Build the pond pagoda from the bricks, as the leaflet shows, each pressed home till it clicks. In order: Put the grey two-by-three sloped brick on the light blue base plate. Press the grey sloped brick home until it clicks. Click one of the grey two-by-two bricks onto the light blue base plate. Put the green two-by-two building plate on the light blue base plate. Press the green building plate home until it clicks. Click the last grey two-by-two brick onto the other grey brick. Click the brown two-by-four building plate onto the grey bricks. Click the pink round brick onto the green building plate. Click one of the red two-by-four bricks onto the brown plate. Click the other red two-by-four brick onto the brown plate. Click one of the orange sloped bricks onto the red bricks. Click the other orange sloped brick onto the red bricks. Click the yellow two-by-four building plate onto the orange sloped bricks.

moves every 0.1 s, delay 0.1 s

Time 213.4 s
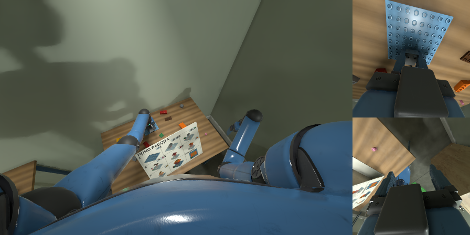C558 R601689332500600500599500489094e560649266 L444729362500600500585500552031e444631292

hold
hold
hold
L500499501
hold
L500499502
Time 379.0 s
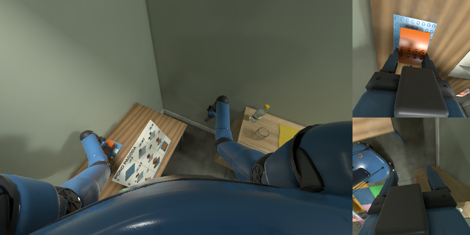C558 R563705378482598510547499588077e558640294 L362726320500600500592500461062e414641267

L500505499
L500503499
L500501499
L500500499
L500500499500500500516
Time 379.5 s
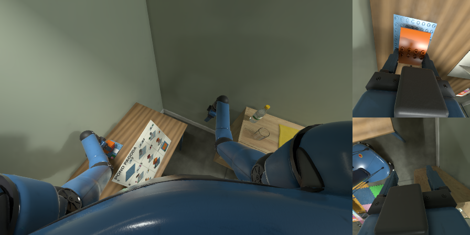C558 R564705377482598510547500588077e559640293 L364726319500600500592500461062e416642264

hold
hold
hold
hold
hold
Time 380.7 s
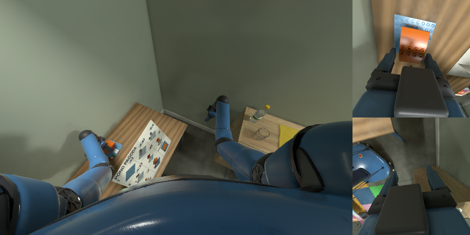C558 R564705377482598510547500588077e559640293 L364723318500600500592500461078e417642263

L491491483500488500500
L489497478500485500500
L488501476500483499500
L487502476500482500500
L487503476499482500500
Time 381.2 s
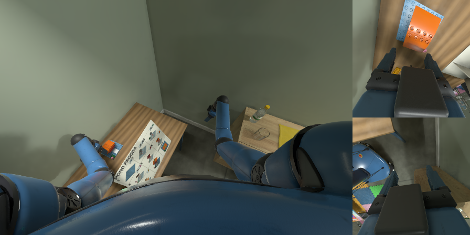C558 R564705377482598510547500588077e559640293 L359719309501600500599499483078e418644258

L487503476499482500500
L487503476500482500500
L488504475500483500500
L488504476500483500500
L488505477500482500500
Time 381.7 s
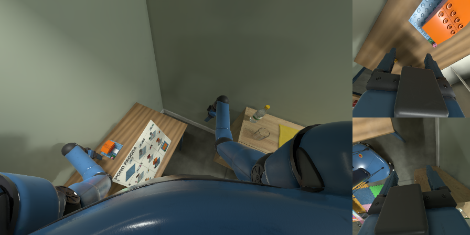C558 R564705377482598510547500588077e559640293 L353721297501600500599499514078e417645253

L488506477500482500500
L488508477499482501500
L488509478499482501500
L489509478500482500500
L489509478500482500500
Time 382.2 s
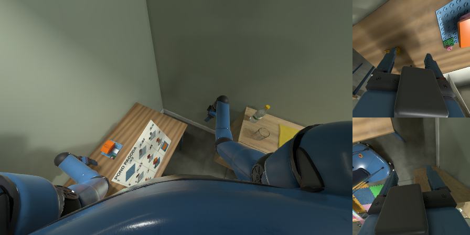C558 R564705377482598510547500588077e559640293 L345725283500600500587500550078e415645250

L489510478500482500500
L489510478500483500500
L490510480500485500500
L490510482500486501500
L492511485499490501500
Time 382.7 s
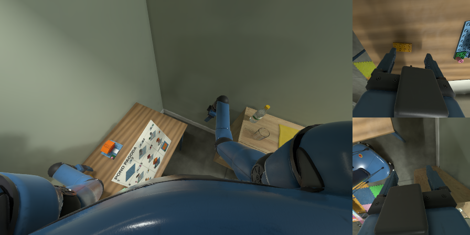C558 R564705377482598510547500588077e559640293 L339731271501600501566499575078e410643247

L495512489499494500500
L496509493
L498506496
L499503499
hold
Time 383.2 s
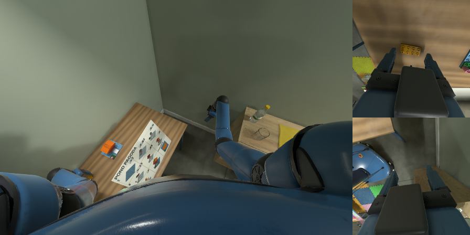C558 R564705377482598510547500588077e559640293 L337736266501600500558500582078e405641247

hold
hold
hold
L501503499
L502508498
L501514498
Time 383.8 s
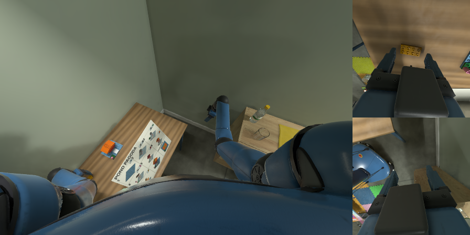C558 R564705377482598510547500588077e559640293 L336737266500600500558500582078e404641247

L500518499
L500515499e483488504
L500510499
L500505500
hold
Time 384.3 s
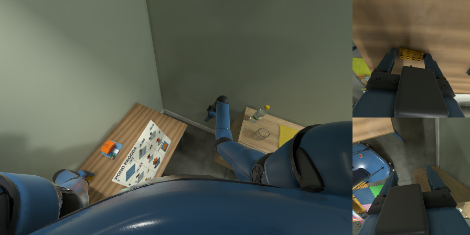C558 R564705377482598510547500588077e559640293 L337745265501600500558500582078e397637249

hold
L501499500501500500471
hold
L500500499500500500500
hold
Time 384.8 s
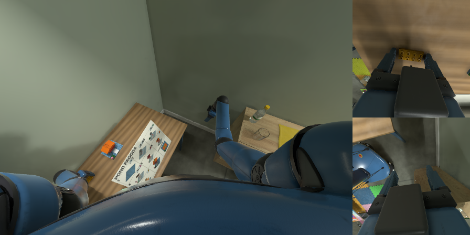C558 R564705377482598510547500588077e559640293 L337745265501600501558499582078e397637249

hold
hold
hold
hold
L500497501
L500493501
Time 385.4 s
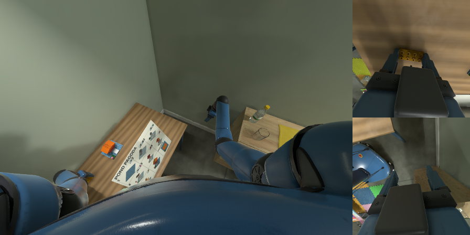C558 R564705377482598510547500588077e559640293 L337745265500600500558500582063e397637249

L501486501
L502480502500501500500
L504475507500505500500
L507473513500509500500
L510477518500514500500
